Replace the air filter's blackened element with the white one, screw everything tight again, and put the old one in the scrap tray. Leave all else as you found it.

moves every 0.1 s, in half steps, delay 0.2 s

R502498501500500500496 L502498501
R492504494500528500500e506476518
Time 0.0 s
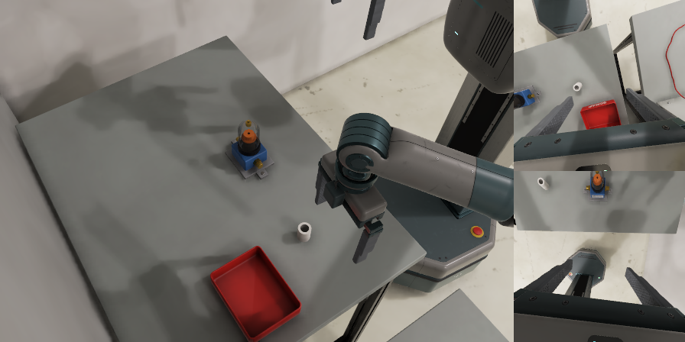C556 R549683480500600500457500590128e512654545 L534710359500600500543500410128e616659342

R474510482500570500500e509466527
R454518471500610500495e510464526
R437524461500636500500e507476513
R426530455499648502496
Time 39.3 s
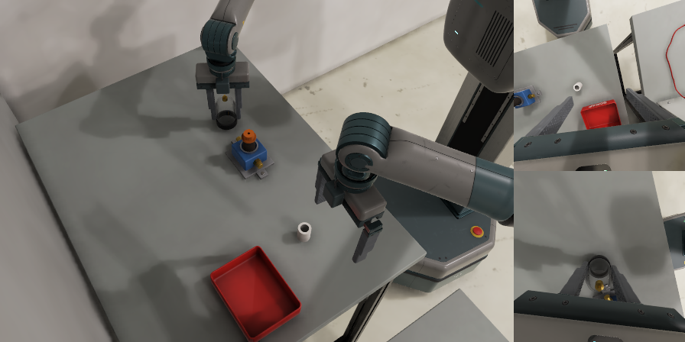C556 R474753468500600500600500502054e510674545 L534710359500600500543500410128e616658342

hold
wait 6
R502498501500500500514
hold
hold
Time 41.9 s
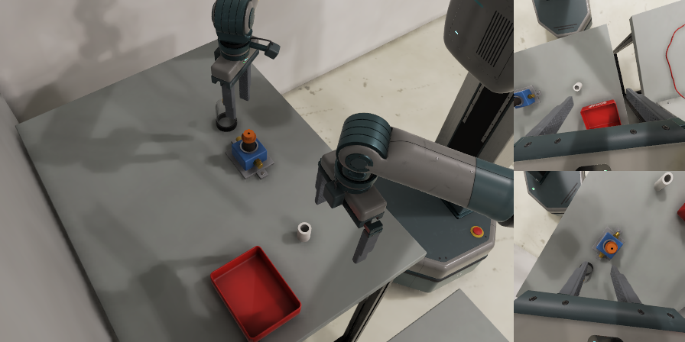C556 R484723447500600500443500418050e513652529 L534710359500600500543500410128e616659342

R518524464499586502500
R511520483
hold
R503504502
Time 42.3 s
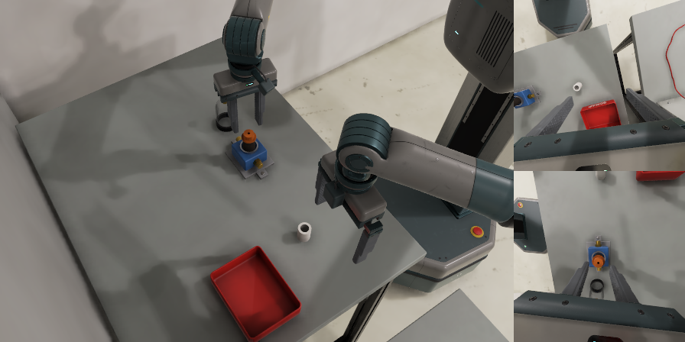C556 R489727437500600501406500466050e516650518 L534710359500600500543500410128e616659342

hold
hold
hold
hold
hold
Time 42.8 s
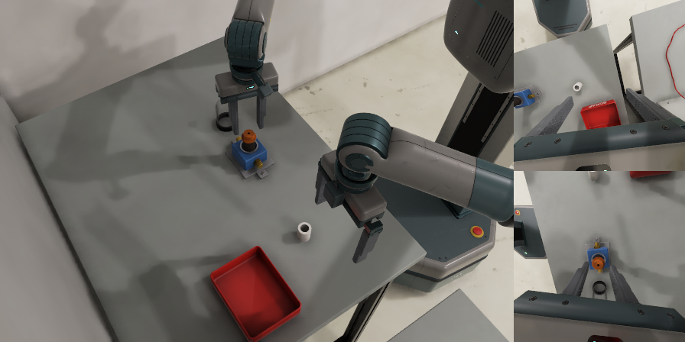C556 R489728437500600500405500470050e516651518 L534710359500600500543500410128e616659342

hold
R502498504
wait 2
R502514504500520500500
R503530505500536500500
R503538505500544500500
R503534505500538500500
R503524502500524500500
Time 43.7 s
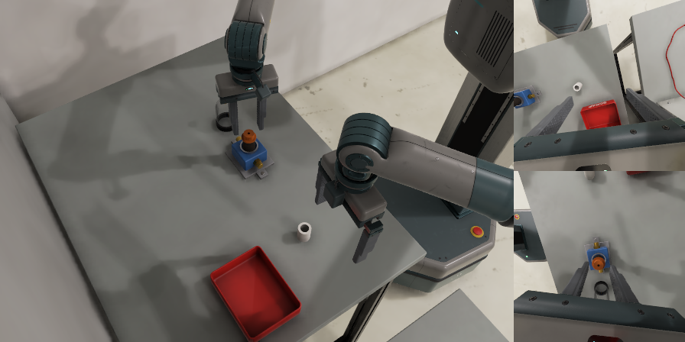C556 R489730437500600500403500477050e516651518 L534710359500600500543500410128e616659342

R503514502500512500464
hold
R503502502
hold
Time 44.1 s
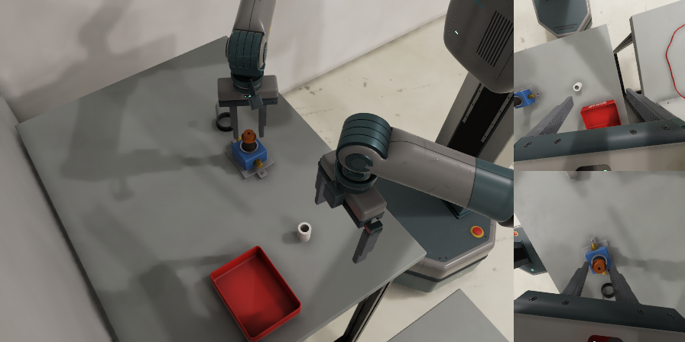C556 R489735437500600500400500494039e515653518 L534710359500600500543500410128e616659342

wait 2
R502500504500454500500
R502502504500406500500
R502502504500366500500
R502502504500352500500
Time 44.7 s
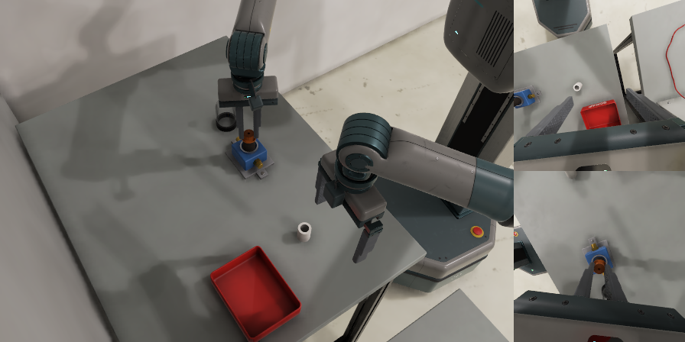C556 R490735437500600500400500491024e515653518 L534710359500600500543500410128e616659342

R502502504500350500500
R502502504500350500500
R502502504500348500500
R502502504500348500500e497520495
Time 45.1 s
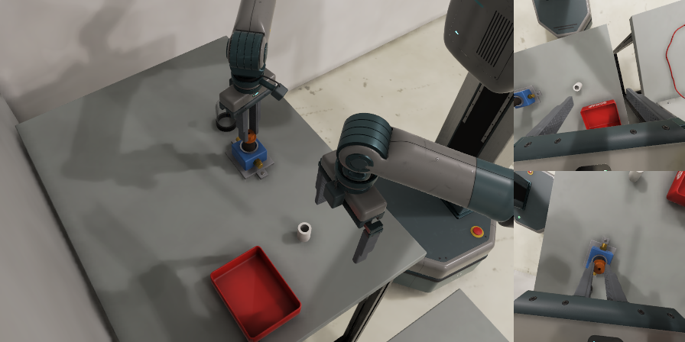C556 R490735437499600500435500424024e514656519 L534710359500600500543500410128e616659342

R502502504501348498500
R502502504501348498500
R502502504501348498500
R502500504500348500500
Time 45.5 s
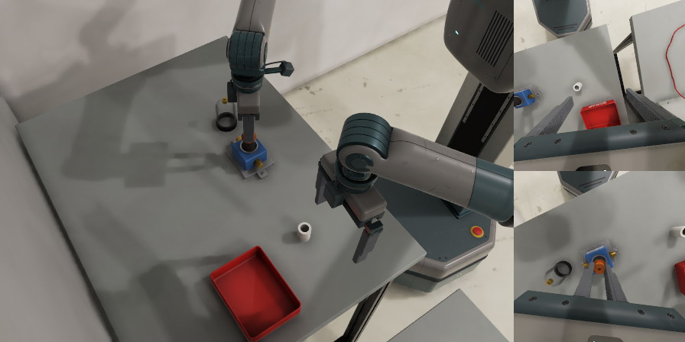C556 R490735437499600500513500401024e514659519 L534710359500600500543500410128e616659342

R502500504500348500500
R501502506500348500500
R501502506500348500500
R501502506500348500500
